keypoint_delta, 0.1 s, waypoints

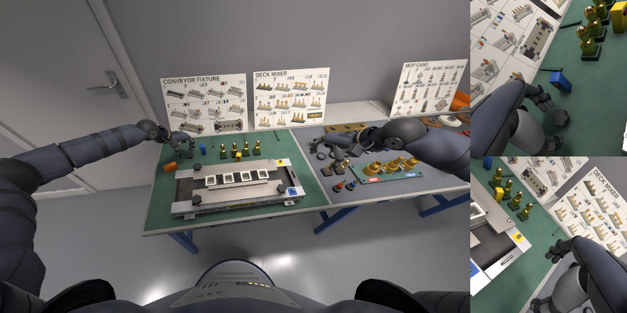R 309 429 349, 0 100 0, -42 0 91, 68, tips 15 5 124, 23 89 125, 7 88 126, -10 40 66, -21 39 60. L -230 550 490, 0 100 -1, -56 -1 -83, 44, tips 15 -17 124, 24 -77 126, 7 -76 125, -10 -40 66, -22 -39 60. Base. Head 0 50. Camera 600, 0 77 64, 100 0 0

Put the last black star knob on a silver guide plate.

R500500500499500504501500495t500500500i500500500m500501500r500500500l500500499 L504510501497501496502500503t501501500i500500499m500500500r500500499l500500499 B500500501 E498499
